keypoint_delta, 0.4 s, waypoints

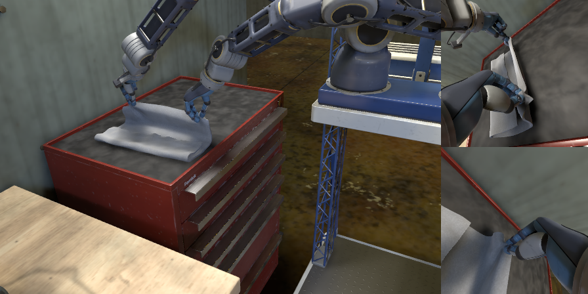R -296 446 1143, 7 99 14, -68 -5 73, 0, tips 11 32 104, 14 42 105, 5 38 53, -9 36 47. L -76 446 1022, 8 99 14, 98 -5 -19, 0, tips 15 -36 102, 18 -49 105, 4 -45 104, -11 -42 102. Camera 518, -2 47 88, 100 4 0

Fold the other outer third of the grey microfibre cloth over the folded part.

R460502430529487540517487539t507537478i509464474m500500500r500500500 L461501431521487538524487546t503472482i499522490m500508496r500500500
